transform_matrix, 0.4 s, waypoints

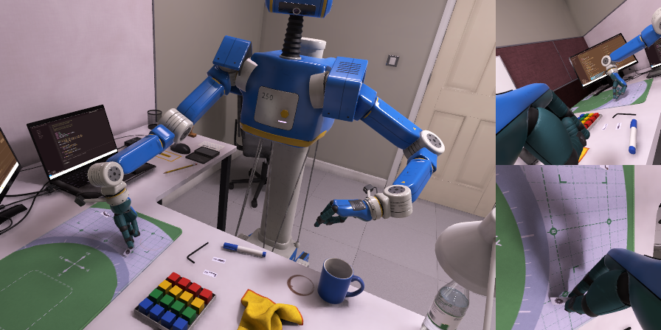R 671 -170 27, 36 63 -68, -73 -27 -63, 0, tips 15 40 126, 16 52 126, 7 44 68. L 419 303 160, 19 -58 -80, -70 49 -52, 0, tips 21 -44 80, 17 -48 124, 6 -43 75. Base. Camera 1190 441 693, -80 -40 -44, -48 87 10
right matrix: 0.584 -0.726 0.363 0.671 -0.727 -0.269 0.632 -0.170 -0.362 -0.633 -0.685 0.027; gripper: 0.000; thumb: 0.015 0.040 0.126; index: 0.016 0.052 0.126; middle: 0.007 0.044 0.068
left matrix: -0.693 -0.696 0.186 0.419 -0.652 0.495 -0.575 0.303 0.308 -0.520 -0.797 0.160; gripper: 0.000; thumb: 0.021 -0.044 0.080; index: 0.017 -0.048 0.124; middle: 0.006 -0.043 0.075
base: 0.000 0.000 0.000

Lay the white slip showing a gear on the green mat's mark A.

right matrix: 0.585 -0.725 0.363 0.670 -0.727 -0.269 0.632 -0.170 -0.361 -0.634 -0.684 0.029; gripper: 0.010; thumb: 0.015 0.026 0.125; index: 0.015 0.068 0.126; middle: 0.007 0.044 0.073
left matrix: -0.693 -0.696 0.186 0.419 -0.651 0.495 -0.575 0.303 0.308 -0.520 -0.797 0.160; thumb: 0.022 -0.045 0.080; index: 0.017 -0.049 0.124; middle: 0.006 -0.043 0.074
